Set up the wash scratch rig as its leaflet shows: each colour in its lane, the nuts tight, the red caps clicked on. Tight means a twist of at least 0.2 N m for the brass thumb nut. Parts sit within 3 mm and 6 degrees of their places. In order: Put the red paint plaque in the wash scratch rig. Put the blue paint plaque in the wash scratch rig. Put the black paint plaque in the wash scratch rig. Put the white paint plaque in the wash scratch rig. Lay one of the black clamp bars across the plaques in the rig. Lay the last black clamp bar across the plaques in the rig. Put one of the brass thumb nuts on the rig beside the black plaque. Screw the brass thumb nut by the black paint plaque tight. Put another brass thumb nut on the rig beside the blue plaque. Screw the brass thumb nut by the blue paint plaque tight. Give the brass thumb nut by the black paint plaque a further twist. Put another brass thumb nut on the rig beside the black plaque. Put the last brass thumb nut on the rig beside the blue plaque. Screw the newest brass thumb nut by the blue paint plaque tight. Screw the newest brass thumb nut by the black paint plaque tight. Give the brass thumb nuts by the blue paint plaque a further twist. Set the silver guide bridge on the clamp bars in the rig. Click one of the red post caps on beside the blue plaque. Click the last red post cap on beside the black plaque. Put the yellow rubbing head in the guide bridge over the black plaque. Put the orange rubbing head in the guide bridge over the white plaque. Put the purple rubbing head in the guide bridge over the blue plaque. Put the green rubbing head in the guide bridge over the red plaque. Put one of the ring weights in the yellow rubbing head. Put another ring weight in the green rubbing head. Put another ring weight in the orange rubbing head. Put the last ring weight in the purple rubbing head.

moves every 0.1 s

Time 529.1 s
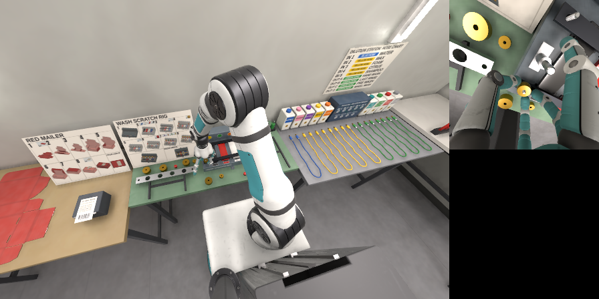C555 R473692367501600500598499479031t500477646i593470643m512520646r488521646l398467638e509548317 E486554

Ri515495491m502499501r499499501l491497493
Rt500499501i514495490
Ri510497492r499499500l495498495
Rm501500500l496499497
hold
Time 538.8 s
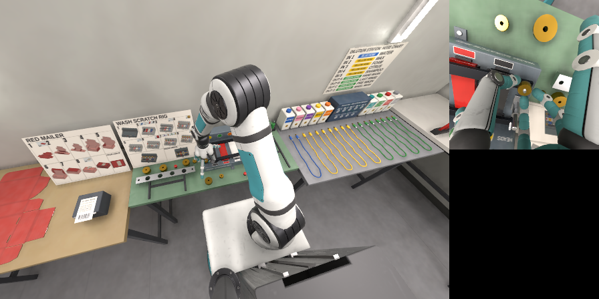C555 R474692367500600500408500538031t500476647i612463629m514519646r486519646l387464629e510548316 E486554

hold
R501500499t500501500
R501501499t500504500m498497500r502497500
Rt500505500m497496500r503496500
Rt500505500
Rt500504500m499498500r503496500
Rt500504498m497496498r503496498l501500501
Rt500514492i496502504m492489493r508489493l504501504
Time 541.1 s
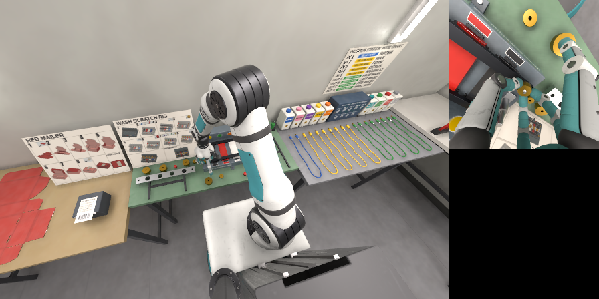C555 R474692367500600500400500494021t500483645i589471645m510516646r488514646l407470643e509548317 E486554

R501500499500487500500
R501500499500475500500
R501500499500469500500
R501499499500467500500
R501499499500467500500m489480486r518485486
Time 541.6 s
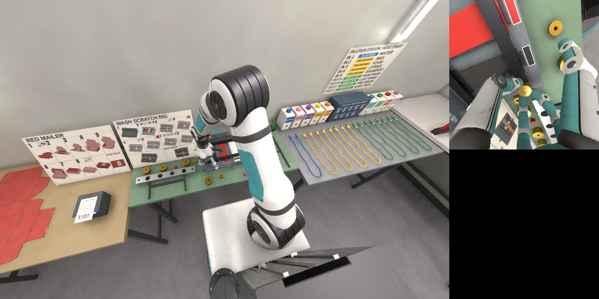C555 R474692367500600500416500446021t500483645i589471645m510516646r488514646l409470645e509548317 E486554

R502500499500468500500
R502500499500468500500t499520487m490481488r518487488l501501500
R502500498500467500500t499521486m489480487r518486487
R502500498500467500500t499523485r519485486
R502500498500470500500t499523485r518485486l501500500
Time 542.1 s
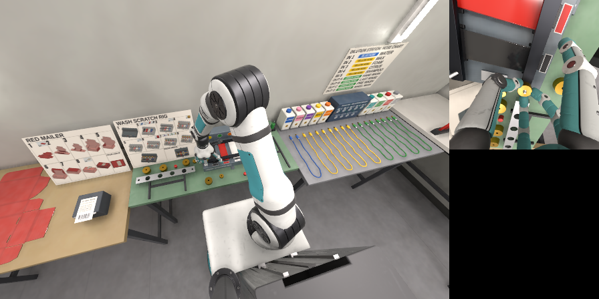C555 R474692367500600500461500408020t500483645i589471645m511516646r489514646l410471645e509548316 E486554

R502500498499482500500t499523485
R502500498499494500500
R503500498500499500500
hold
hold
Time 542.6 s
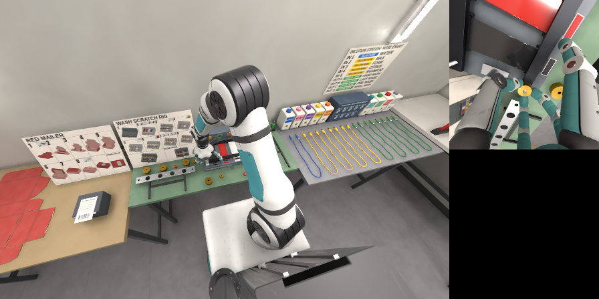C555 R474692367500600500472500404020t500483645i589471645m511516646r489514646l411471645e509548317 E486554

R501499499500500500500
hold
hold
Rm487480486r518486486
R501499499
hold
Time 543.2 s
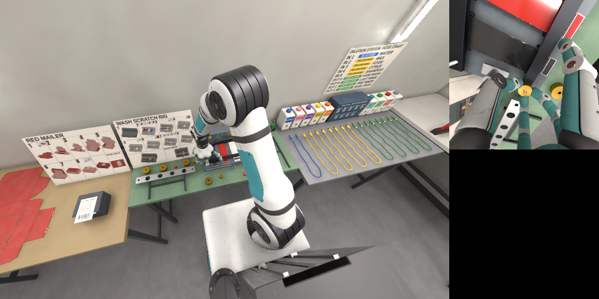C555 R473692367500600500472500404020t500483645i589471645m512516646r490515646l411471645e509548317 E486554

hold
hold
Rt499522486m487481487r515485487
Rt500511495m493491495r508493495
Rt500499500m499500500r501500500
Rm500501500r500501500
hold
Rt500500499m501500499r500501499
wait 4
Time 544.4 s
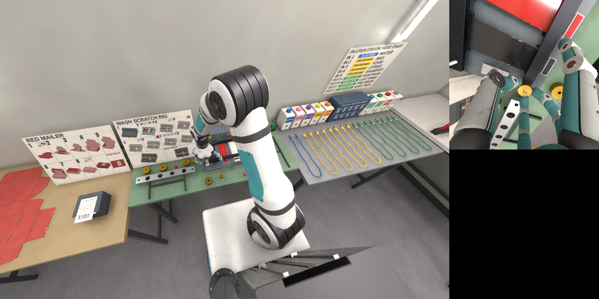C555 R473692367500600500472500404026t500480646i589471645m514517646r488517646l411471645e509548317 E486554

R502499499500519500500
R503500499500538500500
R503500498500544500500
R502499499500544500500t500501499
R502499498500544500500t500502499
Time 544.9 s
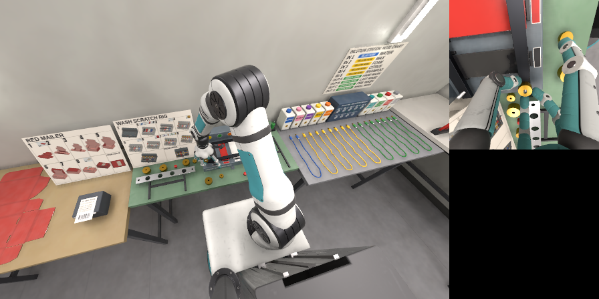C555 R473692367500600500422500437028t500478646i589471645m515517646r488517646l411471645e509548316 E486554

R503500496499545500500
R505500493498545499500t500504498m497498499
R506500490498546499500t500505498
R506500487497546499500t500505498m497497499
R505501484496543499500t500505498m499499500
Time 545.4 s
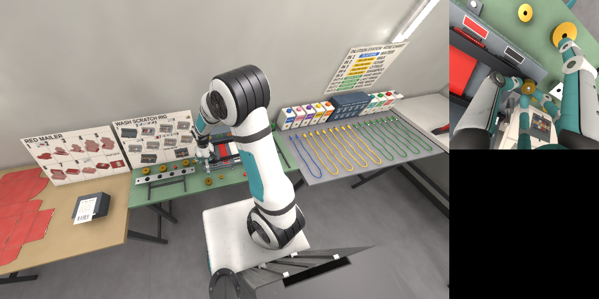C555 R474692366500600500401500515025t500482645i589471645m512519647r488517646l411471645e510548315 E486554

R501500497500527500500
R501501502500510500500
R501500501t500501499r502498499
Rr502498499
R500499500500500500500t500500501i523493484m498499499r501498499l476493484
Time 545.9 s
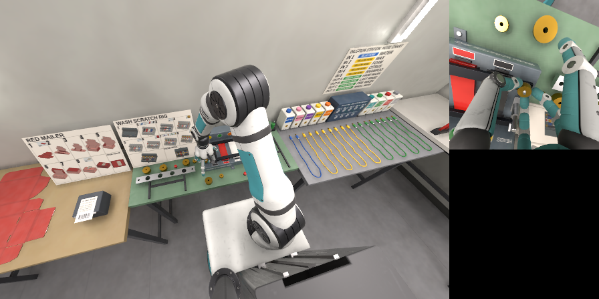C555 R474692367500600500408500538025t500482645i589471645m513517646r488518646l411471645e509548317 E486554

Rt500505498i520494488m495495497r503495497l480494488
Rt500511494i511497494m492490494r506491495l489497494
Rt500514492i495502504m492489493r507490494l505502504
Ri494502505m493490494l506502505
Ri494502504r506491495l505501504
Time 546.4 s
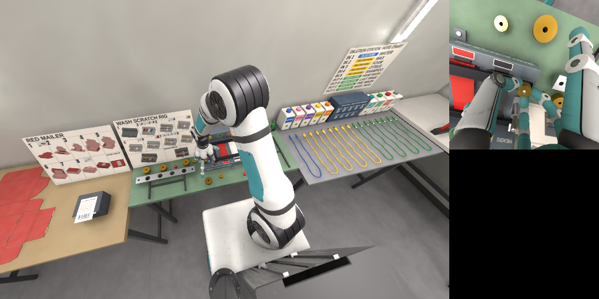C555 R474692367500600500408500538022t500482645i603467637m512515645r489516645l397467637e509548317 E486554

Ri494501504l504501502
Ri496501502l502500501
Ri496501502l502500501
Ri497501502l504501503
Ri495502502
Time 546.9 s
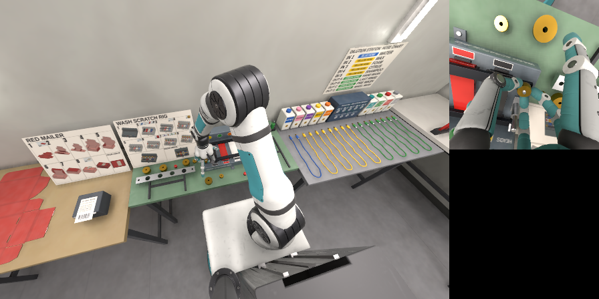C555 R474692367500600500408500538022t500482645i596469642m512515645r489516645l402468641e509548317 E486554

R501499500500497500500i496501502l503501502
R501499500500481500500l498500498
R501499500500464501500i496501502m494490494
R501499500500457501500
R501499500500455500500
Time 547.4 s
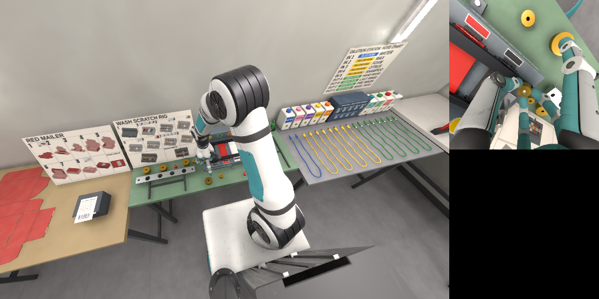C555 R474692367500600499401500488022t500482645i590471645m511515645r488516645l405469643e509548317 E486554

R501499499500455500500
R501499499500456501500
R501500499500456501500
R501500499500455500500
R501499499500455500500m496490495r507492495
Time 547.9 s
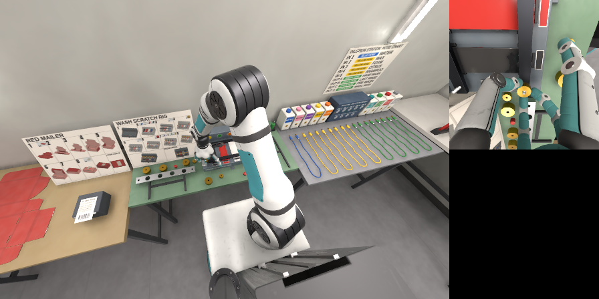C555 R474692367500600499443500418022t500482645i589471645m511515645r488516645l405470643e509548317 E486554

R500499499500459501500
R501499499500474501500
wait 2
R501499499500500500500
Rt500510494m497492496r505494496l496498497
Rt500504498m499497499r502498499l499499499
Rt500499500m500501500r500501500l499500500
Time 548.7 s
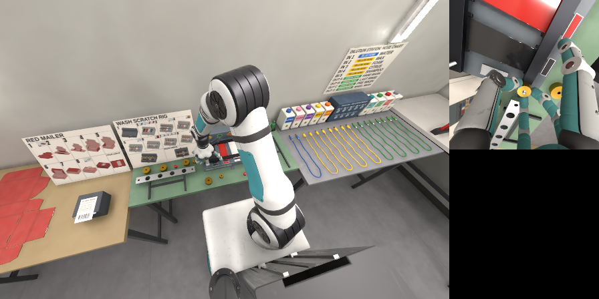C555 R474692367500600499472499404023t500482645i589471645m512515646r488516645l407469644e509548317 E486554

hold
Rt500501500l498500499
Rm500499500r500499500
Rt500501500i504499498m500499500l496499498
Rm500499500l497499498
Rt500501499m500500499
R501499499500503500500
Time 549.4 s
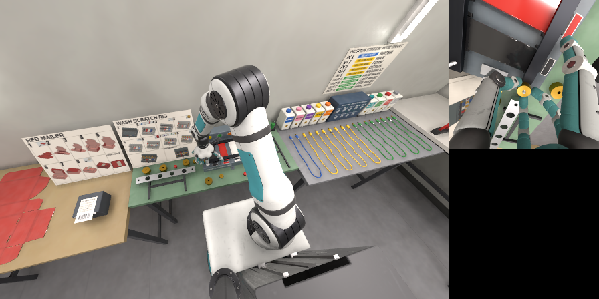C555 R474692367500600499472499404025t500480646i592470644m513516646r487516646l404469643e509548317 E486554

R501499499500518500500r501500499
R501499499500535500500
R501499499500543500500t500502499
R501499499500545500500
R502500498500545500500r500499500
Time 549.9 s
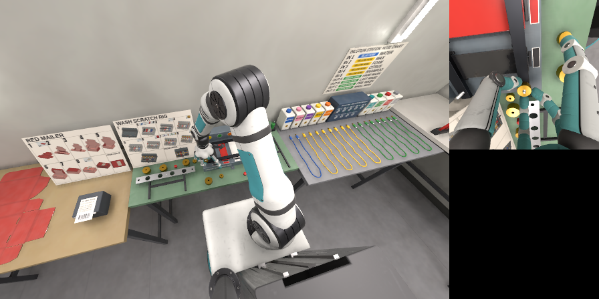C555 R474692367500600499422499438025t500480645i593470644m513516645r488517645l404469643e509548317 E486554

R501500499500544500500
R501500499500544500500t500498501i520493486m500502501r499502501l488496491
R501500499500544500500t500501500i518494487m499500500r501499499l484495488
R501500499500544500500t500504498i509497494m497497498r503497498l489496491
R501500499500541500500r503496498l499499499
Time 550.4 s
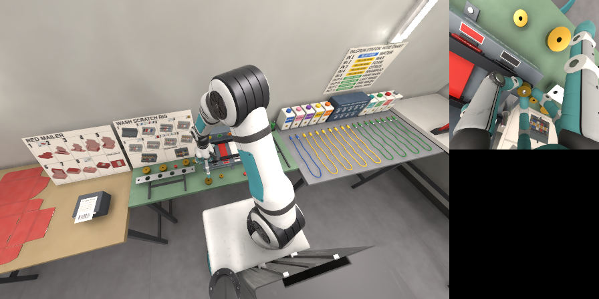C555 R474692367500600500400500508025t500481645i608465633m513517646r488517645l394466635e509548317 E486554

R501499499500526500500i495502504l506502505
Ri497501502m497498499r501496499
Rt500504499m496498499l506502505
R501499500500500500500t500503499i499500500m497499499
Rt500501500i502499498m498501500r500497499l502500501
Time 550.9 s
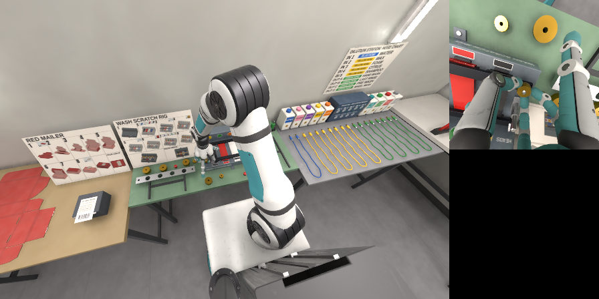C555 R474692366500600500407500538024t500482645i598468641m513515645r488517646l398467639e509548316 E486554

Ri505499497r499498499l499500499
Ri508498495r500498499l497499498
Rt500504498m497498498r502496498l499500499
Rt500508496i503499497m495495497r505494497l502501501
Ri499500500
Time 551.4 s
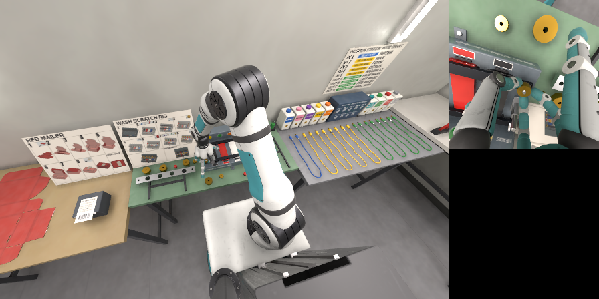C555 R474692367500600500407500538023t500482645i602467638m512516645r488516645l399467639e509548317 E486554

Ri496501502m495495497r504494497l505501503
Ri493502504m495495497l506502504
Rl506502504
Ri493502504
Rt500508496i494502503
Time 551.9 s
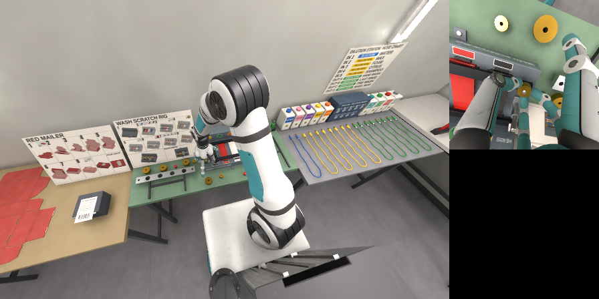C555 R474692367500600500407500538023t500482645i595469642m512516645r488516645l406470643e509548317 E486554

R501499500500497500500
R501499500500482501500i496501502
R501499499500465501500
R501499500500457500500t500509495m496493496r507493495
R501499499500455500500t500510495m497492496
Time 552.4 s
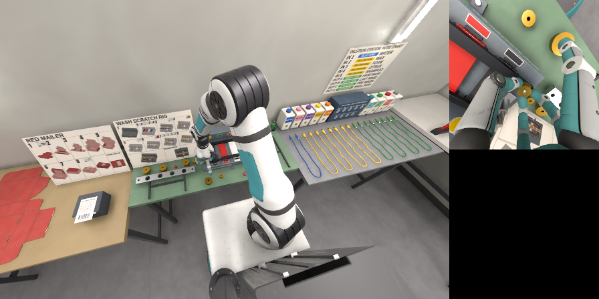C555 R474692367500600499401500487022t500482645i589471645m510517645r487514645l407470644e509548317 E486554

R501499499500455500500t500511494m496490495r510493495
R501499499500456500500t500512494r510493495
R501499499500456501500m496490495
R502499498500456501500t500512493
R502499498500455500500
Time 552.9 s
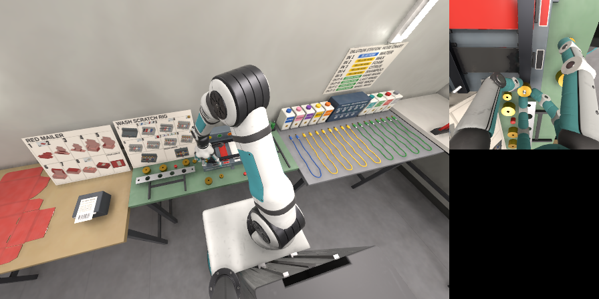C555 R474692367500600500443500418022t500482645i589471645m511516645r487515645l407470644e509548316 E486554

R501499498500458500500
R501499498500474500500
Rr510494494
hold
hold
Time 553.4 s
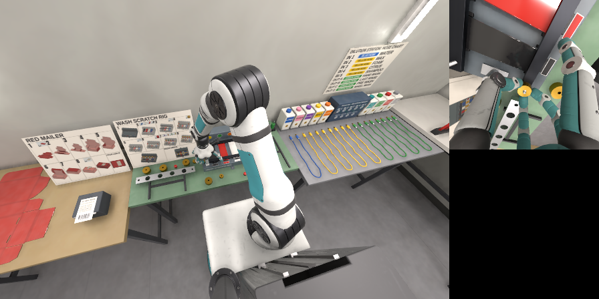C555 R473692367500600500472500404022t500482645i589471645m511516645r488515645l407470644e509548316 E486554

Rt500506497m497495498r505497498
Rt500501500m499500500r499500500
Rt500499500m500501500
R502500498t500501500
Rt500501499
Rt500502499m500499500
Rr502500500
Rt500503499
hold
R501499499500510500500t500503498
R501500499500527500500t500504498r502499499
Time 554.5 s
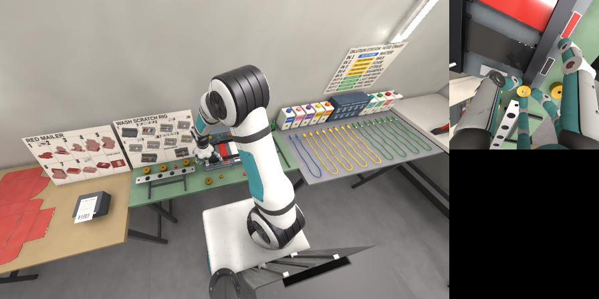C555 R474692366500600500466500406024t500480646i589471645m512516646r487516646l407470644e509548316 E486554

R502500499500540500500
R502499499500544500500
R501498498500545500500t500504498m499500499r501497499
R503499496499545500500t500505497
R505499494499545499500t500506497m496498498r499499500
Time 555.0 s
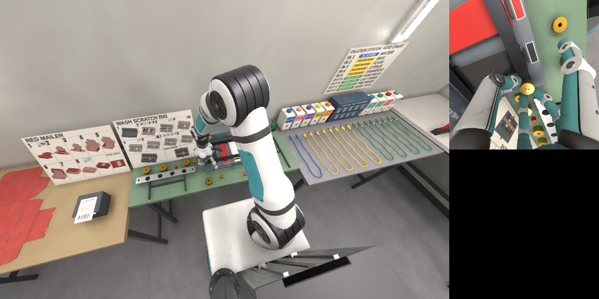C555 R473692368499600501409499458027t500479646i589471645m515519647r488514645l407470644e510548316 E486554

R506500491498546499500t500507496m495496497
R506499488497546499500t500507497
R506500485497546499500t500507496r499501500
R502499493499536499500t500503499m502497500r500501500
R500500499499518500500m502496500
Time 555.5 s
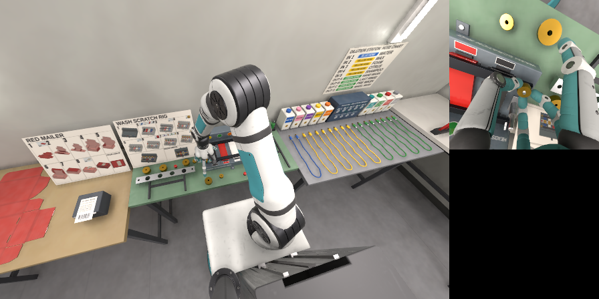C555 R474692366500600500406500534025t500483644i589471645m510518645r485517646l407470644e509548317 E486554

Rm501496500
R501500501r503497499
Rt500503499m500497499r504497499
Rt500502500i522493485m498497499r504498499l482494486
Rt500507496i517495489m494493496r506494496l487495491
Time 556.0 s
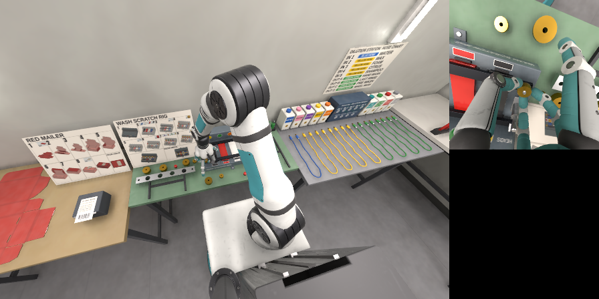C555 R474692367500600499408500538024t500482645i592470644m512516646r487516646l404469642e509548317 E486554

Rt500512493i508498495m492490494r508491494l495498496
Ri495502504l506502504
Rt500512493i494502504r508491494l506502504
Ri494502504m492491494l506502504
Ri493502504r507491495l507502504
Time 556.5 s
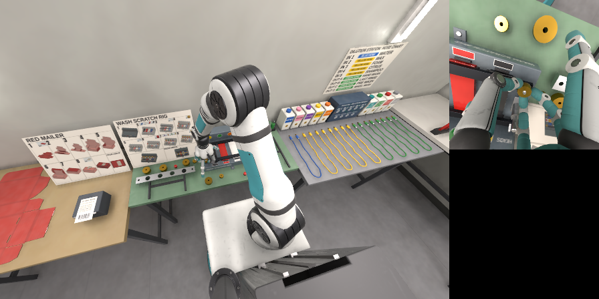C555 R474692367500600499408500538022t500483644i598468640m512516645r487516645l401468640e509548317 E486554

Ri493502504
Ri494502503l507502504
Ri495502503l505502503
hold
R501499500500490500500
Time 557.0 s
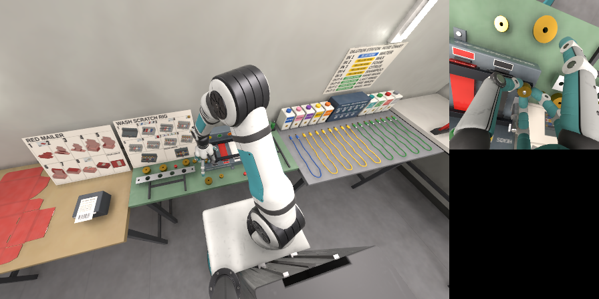C555 R474692367500600499408500538022t500483644i590471645m512516645r487515646l410471645e509548317 E486554

R501499500500472500500
R501499501500460500500
R500499500500456500500
R501499500500455501500
R501499499500455501500m495487493r509494495l501500500
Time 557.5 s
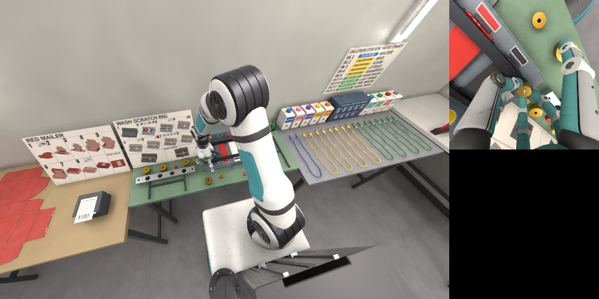C555 R474692367500600499404499471022t500483644i589471645m508519646r486513645l410471645e509548317 E486554

R502499499501456500500m498484493
R502499498501455500500m501482493r510497496
R503499497500455500500t500512493m504480492r507496496
R503499497500455499500t500513493m508478493
R504499496500465499500m511478494r503495497
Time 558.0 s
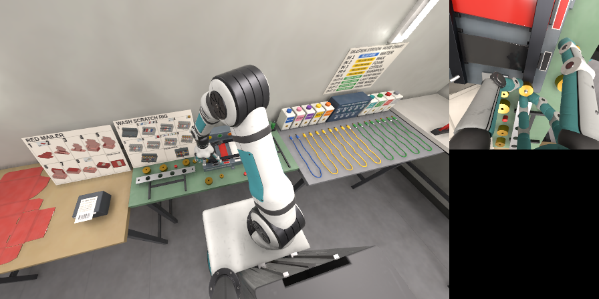C555 R473692367500600500458500409020t500483644i589471645m503519644r489514645l411471645e510548316 E486554

R505499497499483500500
R505500498499496500500m508481494r501494497
hold
Rt500515491m508480493r500495498
R502499499500500500500
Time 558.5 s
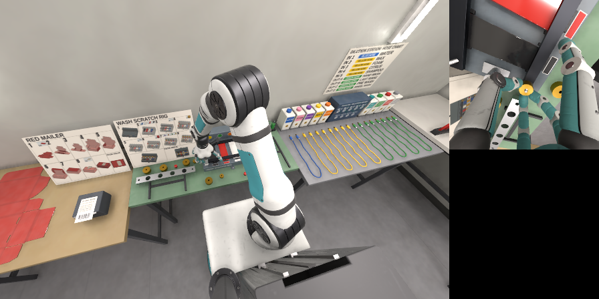C555 R473692367499600500472500404020t500482645i589471645m506518645r489512644l411471645e510548317 E486554

Rt500515492m508480493r500496499
hold
Rm503479492r500501501
Rt500513493m499482492
Rt500506497m499493497
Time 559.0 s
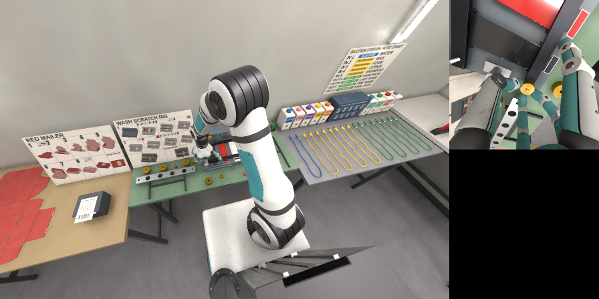C555 R472692367499600500472500404019t500483645i589471645m511518646r489510644l411471645e510548316 E486554

Rt500499500m499500500r500500499
Rm501500500
Rm502500500r499500499
R502500499t500500499r500501500
hold
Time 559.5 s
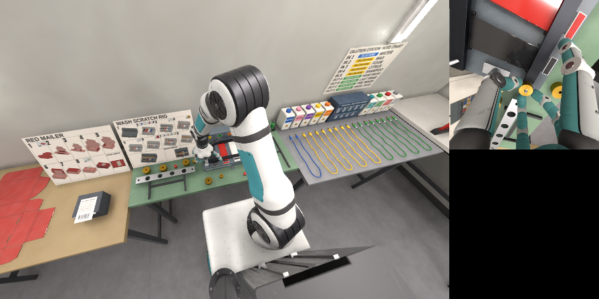C555 R473692367499600500472500404024t500481645i589471645m511520646r486511644l411471645e509548317 E486554

Rm501499499
hold
hold
R504491499m501500500r502500499
R507482498
R509472498500501500500m500500501
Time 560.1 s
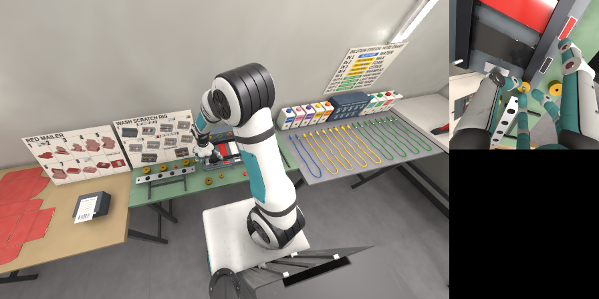C555 R475687366499600500472500404023t500481645i589471645m512520646r488512643l411471645e511546314 E486554

R508470498t500499501i508497496r500502501l492497496
R505480499t500497501i513495492m500499500r499505502l485495491
R502493499i513496492m501499500r498506502l484495490
R501499500t500497501i512496492r499505502l486496490
Ri512496491r499503502l489497492
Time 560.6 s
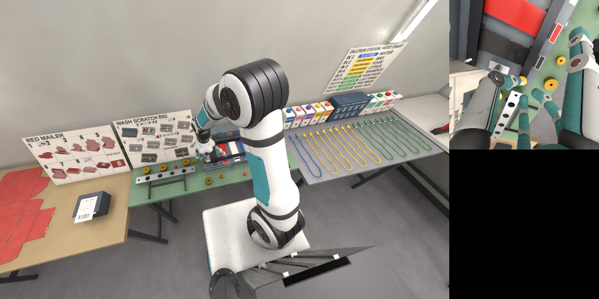C555 R476680367500600500471500404028t500478646i603467637m513519646r487517645l396466636e515542310 E486554

R502499499500501500500i509497492
R505497498500508500500l495498496
R509495498500515500500i503499497r500501500
R513496499500518500500
R515497500500518500500
